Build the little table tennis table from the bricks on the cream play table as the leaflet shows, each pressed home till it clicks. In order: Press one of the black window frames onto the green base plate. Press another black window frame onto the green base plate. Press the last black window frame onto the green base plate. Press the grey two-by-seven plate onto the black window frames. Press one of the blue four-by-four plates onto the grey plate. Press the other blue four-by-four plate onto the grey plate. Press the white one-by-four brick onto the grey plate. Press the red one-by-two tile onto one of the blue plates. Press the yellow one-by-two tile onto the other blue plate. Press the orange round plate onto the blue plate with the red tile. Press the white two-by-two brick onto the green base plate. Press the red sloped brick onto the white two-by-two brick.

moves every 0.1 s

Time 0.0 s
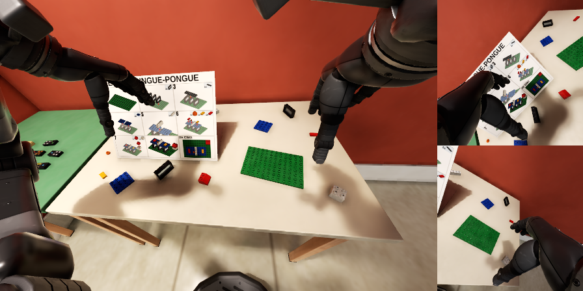C546 R537542295501600501539499592096t515488623i521606624m504606625r487607622l472604602e598523254 L447542317500600499463499407096t515512623i521394624m504394625r487393622l472396602e384548292 E523532

R501499499 L501499499
E510498
E536493
R500499498 E569486
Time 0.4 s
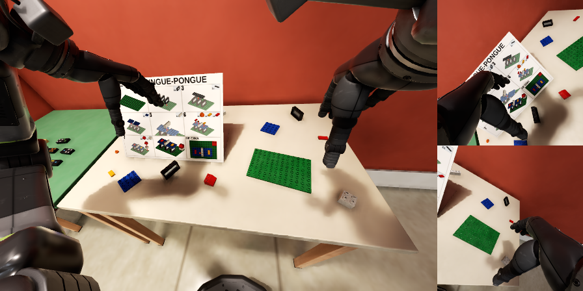C545 R540543293501600501543499590096t515488623i521606624m504606625r487607622l472604602e599523249 L451542320500600499459499409096t515512623i521394624m504394625r487393622l472396602e387549297 E525531

L500498498 E596480
E604478
E592481
E561487
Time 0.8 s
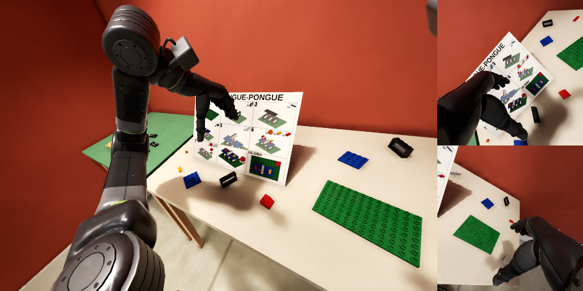C535 R564546269502600500577499564096t515488623i521606624m504606625r487607622l472604602e599527204 L495546331500600499424499435096t515512623i521394624m504394625r487393622l472396602e428552338 E551526

hold
hold
hold
hold
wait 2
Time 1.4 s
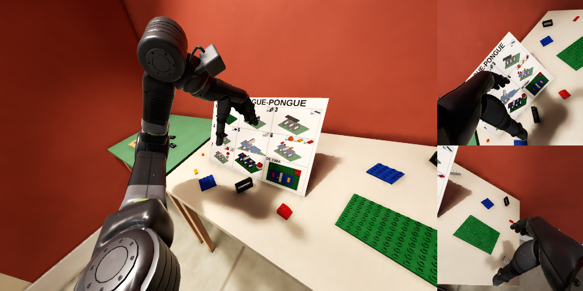C533 R567547264502600500581499558096t515488623i521606624m504606625r487607622l472604602e597527197 L502546331500600499420499440096t515512623i521394624m504394625r487393622l472396602e435553342 E555525

L499506500500501500500e487501496
L499515502500503500500e472503491
L497525504501505500500e460503484
L496532505501506500500e454502479
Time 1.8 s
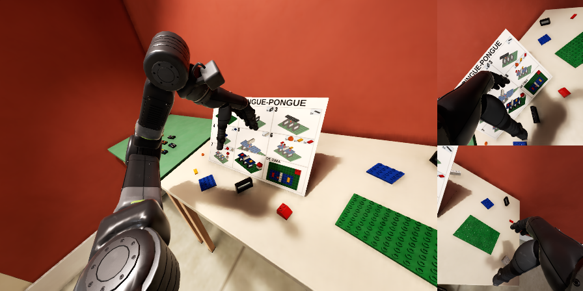C533 R567547264501600500581499558096t515488623i521606624m504606625r487607622l472604602e597527197 L502552332500600499417499444096t515512623i521394624m504394625r487393622l472396602e426554339 E555525

L496538506500507500500
L496542506500508499500
L496544506500508499500
L495545506500508499500
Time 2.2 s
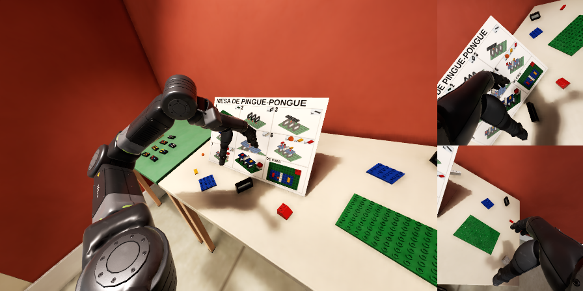C533 R567547264501600500581499558096t515488623i521606624m504606625r487607622l472604602e598528197 L500569335500600499412499453096t515512623i521394624m504394625r487393622l472396602e408552328 E555525

L496542506500508499500
L497538505500507500500
L497529504501506500500
L498521503501504500500
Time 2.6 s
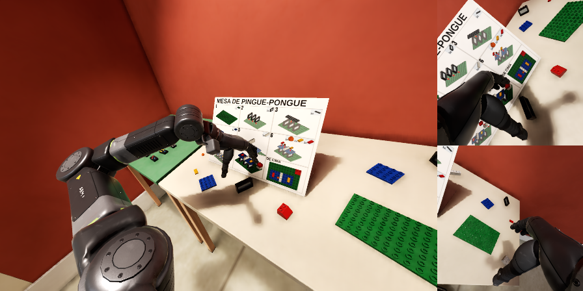C533 R567547264501600500581499558096t515488623i521606624m504606625r487607622l472604602e598528197 L499585338499600499408499462096t515512623i521394624m504394625r487393622l472396602e400548320 E555525

L499510501
hold
hold
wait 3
L499497498
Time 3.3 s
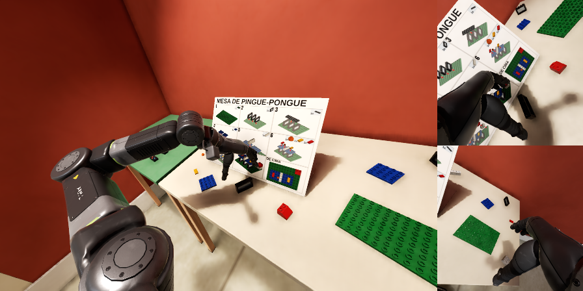C533 R567547264502600500581499558096t515488623i521606624m504606625r487607622l472604602e598528197 L499588338500600500407500463096t515512623i521394624m504394625r487393622l472396602e400547319 E555525

hold
hold
hold
E498500
E482502
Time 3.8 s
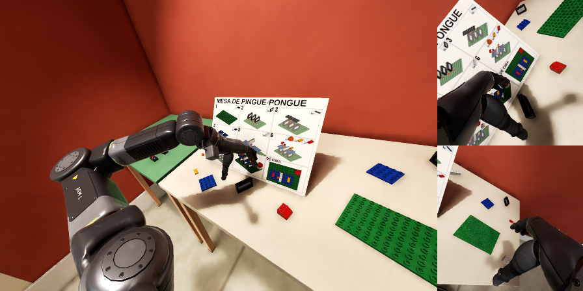C533 R567547264502600500581499558096t515488623i521606624m504606625r487607622l472604602e598528197 L499587338500600500407500463096t515512623i521394624m504394625r487393622l472396602e399547319 E555525

E453504
E420507
E396509
E391509
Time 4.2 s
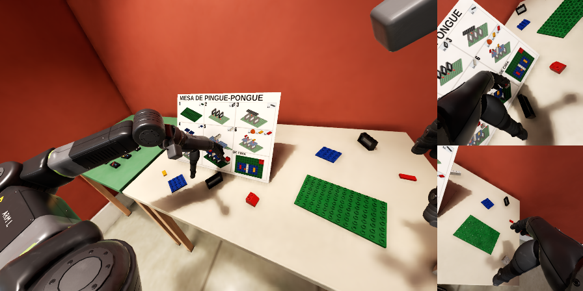C538 R554545281502600500563499578096t515488623i521606624m504606625r487607622l472604602e602526225 L469585334500600500420500439096t515512623i521394624m504394625r487393622l472396602e378545289 E539526

E406508
E439505
hold
L501498499
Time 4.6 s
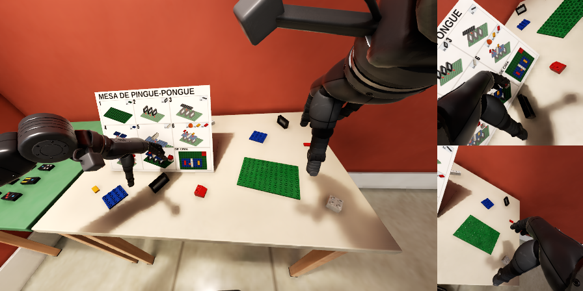C542 R535544295501600501536499593096t515488623i521606624m504606625r487607622l472604602e598524256 L438584319500600500442500418096t515512623i521394624m504394625r487393622l472396602e365543249 E521528

hold
hold
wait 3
Li499500500m500505500r500501500
Li497500500m500529496r500518501l500505503
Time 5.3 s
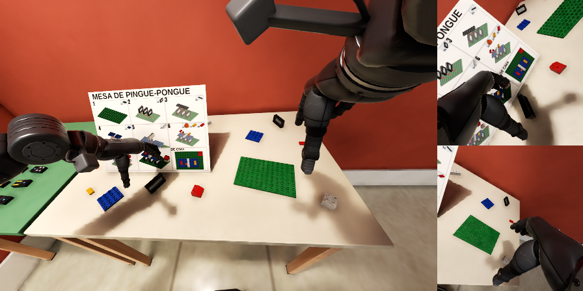C543 R534543296501600501534499594096t515488623i521606624m504606625r487607622l472604602e597524258 L436584318500600500444500417096t515512623i520394624m504398625r487394622l472396602e364543246 E520528

Li496500500m501553477r501548490l503533506
Li495500500m502552460r502562461l507560489
Lm502530456r502543450l507556460
Lr501516459l502528455
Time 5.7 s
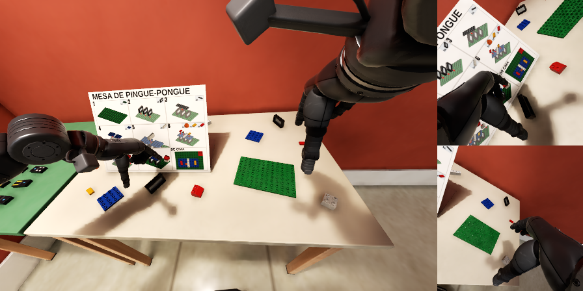C543 R534543296501600501534499594096t515488623i521606624m504606625r487607622l472604602e597524258 L436584318500600500444500417072t515512623i515395624m506455586r489458586l478457590e364543246 E520528

Lm500501489l500503472
Lm500500497r501500494
Lr501500498l501500496
hold
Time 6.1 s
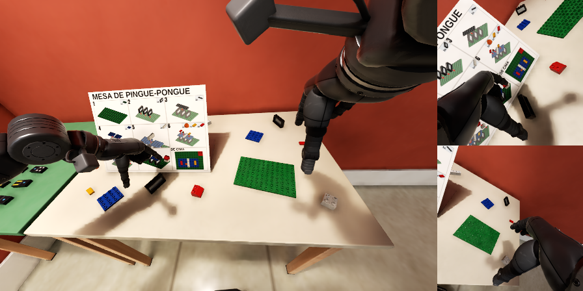C543 R534543296501600501534499594096t515488623i521606624m504606625r487607622l472604602e597524258 L436584318500600500444500417072t515512623i515395624m506456575r490460567l478460562e364543246 E520528

Lr500500499
hold
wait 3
L501502499500501500500t500495502i500510502
L501505500t500489502
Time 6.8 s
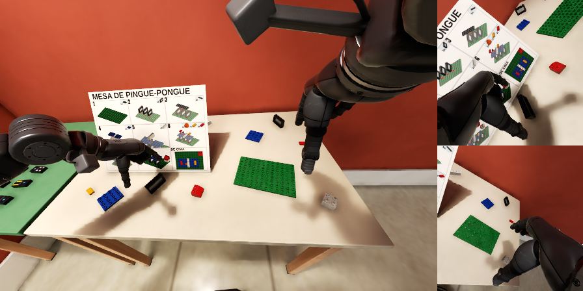C543 R534543296501600501534499594096t515488623i521606624m504606625r487607622l472604602e597524258 L436584318500600500444500417066t515509624i515400625m506456575r490460566l479461560e364543247 E520528

L501509501t500493502i500511503m500500499r500500499l500500499
L501511501t500498500i500502500m500501500
L501513501500500499500t500499500
L501513501t500486502i500512501m500500498r500500499l500500499
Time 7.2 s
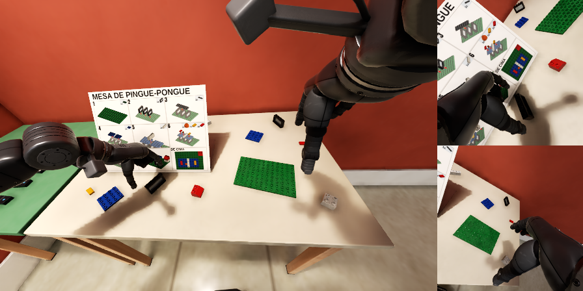C543 R534543296501600501534499594096t515488623i521606624m504606625r487607622l472604602e597524258 L436590319501600499444500417057t515503625i515406626m506457574r490460565l479461559e364543247 E520528

L501511501t500500499i500499499m500499500r500500501l500500501
L501508500t500498500i500502500l500500501
Lt500489500i501511500m500500498r500499498l500500498
Lt500502500i500498500m500501500r499500500l501500500
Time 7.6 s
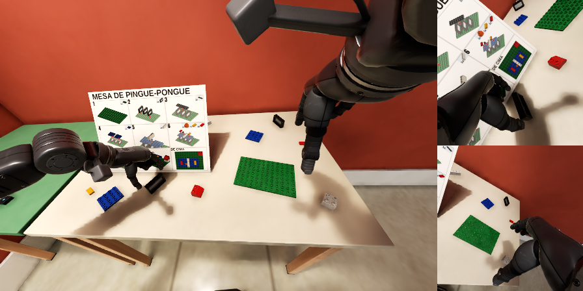C543 R534543296501600501534499594096t515488623i521606624m504606625r487607622l472604602e597524258 L436593319501600499444500417042t515493626i515416627m506456573r490460565l478461558e365543247 E520528

Lt500505499i500492499r500500501
Lm500500502l500500501
hold
hold
L501500500500501500500
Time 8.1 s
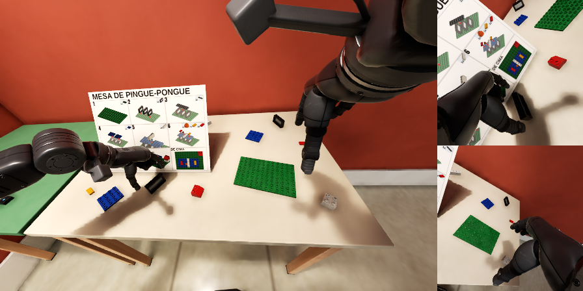C543 R534543296501600501534499594096t515488623i521606624m504606625r487607622l472604602e597524258 L436593319501600499444500417056t515501625i515405625m506456574r490460566l479461559e365543247 E520528

L501502499
L501504499
L500505499
L500505499
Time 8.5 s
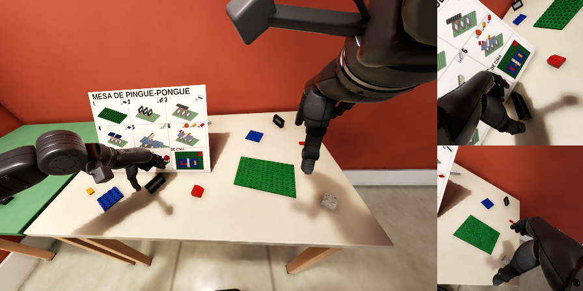C543 R534543296501600501534499594096t515488623i521606624m504606625r487607622l472604602e597524258 L436594320501600499443500418056t515501625i515405625m506456574r490460566l478461559e365543247 E520528

L500505499
L501505498
L501505498
L501505499
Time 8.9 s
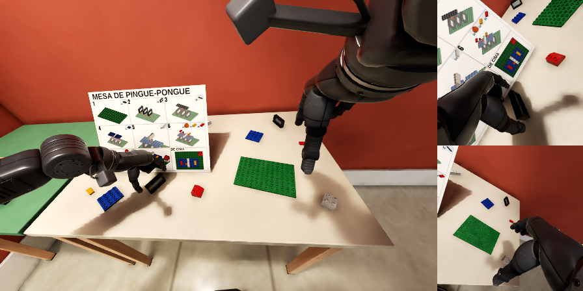C543 R534543296501600501534499594096t515488623i521606624m504606625r487607622l472604602e597524258 L436597319501600499443500418056t515501625i515405625m506456574r490460566l478461559e365543247 E520528

L500505499
L501505499
L501504499
L501504499
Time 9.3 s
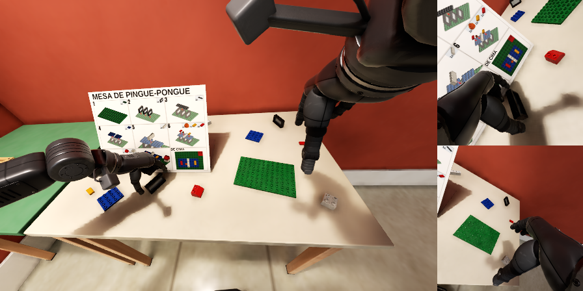C543 R534543296501600501534499594096t515488623i521606624m504606625r487607622l472604602e597524258 L436600319501600499443500418056t515501625i515405625m506456574r490460566l478461559e365543248 E520528

L500505499501500501500
L500505499
L501502499
hold
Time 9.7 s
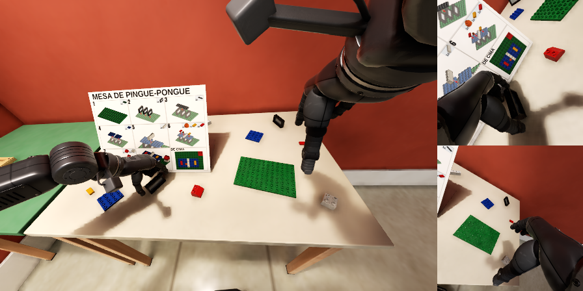C543 R534543296501600501534499594096t515488623i521606624m504606625r487607622l472604602e597524258 L436602320500600500443500418056t515501625i515405625m506456574r490460566l478461559e365543248 E520528

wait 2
Lt500497500i500504500
Lt500496500i500505500
Li500505500
Lt500497500i500505500
Lt500497500i500505500
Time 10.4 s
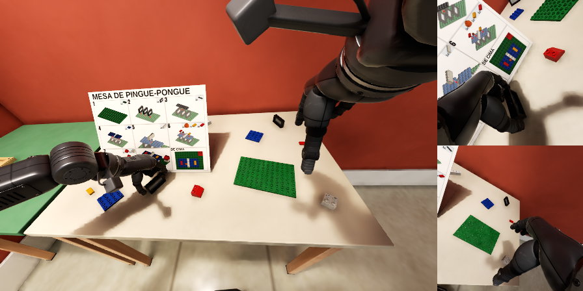C543 R534543296501600501534499594096t515488623i521606624m504606625r487607622l472604602e597524258 L436602320500600500443500418048t515497625i515411625m506456574r490460566l478461559e365543248 E520528

Lt500497500i500505500
Lt500497500i500505500
Lt500497500i500505500
Lt500497500i500505500
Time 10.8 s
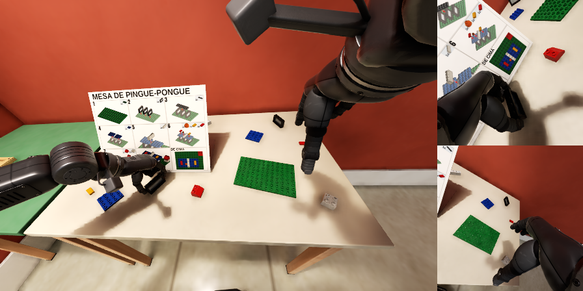C543 R534543296501600501534499594096t515488623i521606624m504606625r487607622l472604602e597524258 L436602320500600500443500418043t515494625i515417625m506456574r490460566l478461559e365543248 E520528

Lt500499500i500502500
Lt500486500i501514499m500500498r500500498l500500499
Lt501473497i502526495m500500497r500500497l501500497
Lt502466494i503532492m500500497
Lm500500497r500500497l501499497
Lt502465493i504533491m500500497r500500497
